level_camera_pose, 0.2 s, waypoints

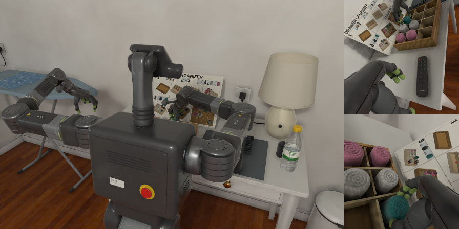R -6 661 1125, 0 100 0, -38 0 93, 45, tips 16 15 124, 24 75 126, 6 75 126, -10 43 56, -22 42 51. L -475 572 1117, 0 100 0, -95 0 -30, 61, tips 15 -9 125, 24 -85 126, 6 -85 126, -10 -40 66, -21 -39 60. Camera 738, -2 48 88, 100 4 0
R498665531500600500462500593045t500500500i500500500m500500500r500500500l500500500 L381643529500600500405500470061t500500500i500500500m500500500r500500500l500500500

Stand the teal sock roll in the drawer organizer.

R498666531500600500462500593031t501512499i500494499m500494499l501499501 L381643529500600500405500470062t500501500i500501500l500500499
